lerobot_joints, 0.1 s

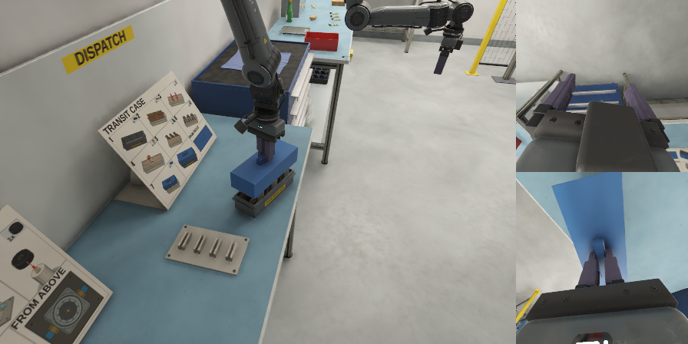R joints -34 94 -45 118 -12 -23 16, 102 -462 158, 0 1 -100, -99 13 0, 15. L joints 7 3 13 93 9 -101 -21, 461 363 211, 0 0 -100, 0 -100 0, 94. Torso joints 733. Base. Camera 461 -1116 708, -39 66 -64, 86 50 -1
{"right_j1.pos": -34.0, "right_j2.pos": 93.7, "right_j3.pos": -44.7, "right_j4.pos": 117.5, "right_j5.pos": -12.4, "right_j6.pos": -23.5, "right_j7.pos": 15.5, "right_grip.pos": 16, "left_j1.pos": 7.2, "left_j2.pos": 3.3, "left_j3.pos": 12.6, "left_j4.pos": 92.8, "left_j5.pos": 8.7, "left_j6.pos": -100.6, "left_j7.pos": -21.4, "left_grip.pos": 100, "t1.pos": 733.1, "forward.pos": 0.0, "left.pos": 0.0, "turn_left.pos": 0.0}

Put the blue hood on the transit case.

{"right_j1.pos": -33.7, "right_j2.pos": 90.8, "right_j3.pos": -44.3, "right_j4.pos": 115.2, "right_j5.pos": -13.3, "right_j6.pos": -23.6, "right_j7.pos": 13.9, "right_grip.pos": 9, "left_j1.pos": 7.2, "left_j2.pos": 3.3, "left_j3.pos": 12.6, "left_j4.pos": 92.8, "left_j5.pos": 8.7, "left_j6.pos": -100.6, "left_j7.pos": -21.4, "left_grip.pos": 100, "t1.pos": 733.2, "forward.pos": 0.2, "left.pos": 0.0, "turn_left.pos": 0.0}
